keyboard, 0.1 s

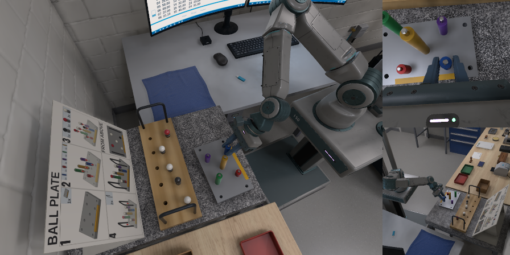R 124 684 333, -56 81 -20, -34 0 94, 24. Camera 1643, -1 85 53, 100 2 0

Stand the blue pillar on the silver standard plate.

> z7
